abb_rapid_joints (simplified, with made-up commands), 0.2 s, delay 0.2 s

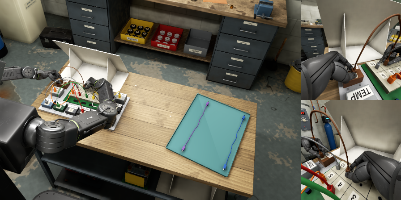R joints 58 21 -73 53 114 -33 -7, 637 -15 54, -20 68 -71, 94 32 4, 0, tips 14 32 104, 13 50 106, 5 38 53, -9 36 47, -18 35 43. L joints 63 43 -88 74 108 -15 20, 629 142 61, 0 -71 -71, -100 1 -2, 0, tips 13 -31 104, 14 -48 105, 6 -38 53, -8 -36 47, -18 -36 43. Torso joints 801. Base. Camera -353 -670 1214, 65 16 -74, 29 -96 5
T_ROB_R: MoveAbsJ [58.2,21.0,-73.1,52.9,114.3,-32.9,-6.6], v10, fine, tool0;
T_ROB_R: g_MoveTo 0.0;
T_ROB_R: Set_thumb [14.2,32.4,103.6];
T_ROB_R: Set_index [13.0,50.2,106.1];
T_ROB_R: Set_middle [5.2,38.1,52.6];
T_ROB_R: Set_ring [-8.9,36.3,47.1];
T_ROB_R: Set_little [-18.2,35.5,42.9];
T_ROB_L: MoveAbsJ [62.7,43.1,-87.8,73.7,108.4,-15.3,19.7], v10, fine, tool0;
T_ROB_L: g_MoveTo 0.0;
T_ROB_L: Set_thumb [13.0,-31.4,103.7];
T_ROB_L: Set_index [14.3,-48.3,105.1];
T_ROB_L: Set_middle [5.6,-38.1,52.5];
T_ROB_L: Set_ring [-8.3,-36.3,46.6];
T_ROB_L: Set_little [-18.2,-35.6,42.7];
Set_torso [801.0];
Set_base [0.0,0.0,0.0];

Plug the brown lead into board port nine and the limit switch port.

T_ROB_R: MoveAbsJ [57.3,20.2,-72.6,51.5,114.4,-33.1,-8.1], v30, fine, tool0;
T_ROB_R: g_MoveTo 0.5;
T_ROB_R: Set_thumb [14.2,54.4,93.6];
T_ROB_R: Set_index [18.2,25.1,94.2];
T_ROB_R: Set_middle [5.2,38.1,52.5];
T_ROB_R: Set_ring [-9.1,36.5,46.8];
T_ROB_R: Set_little [-17.7,35.2,43.5];
T_ROB_L: MoveAbsJ [63.0,43.3,-87.9,74.0,108.3,-15.4,20.0], v10, fine, tool0;
T_ROB_L: Set_thumb [19.1,-52.2,94.0];
T_ROB_L: Set_index [18.2,-25.8,93.4];
T_ROB_L: Set_ring [-8.5,-36.6,47.1];
T_ROB_L: Set_little [-17.9,-35.7,42.9];
Set_base [0.0,0.1,0.0];
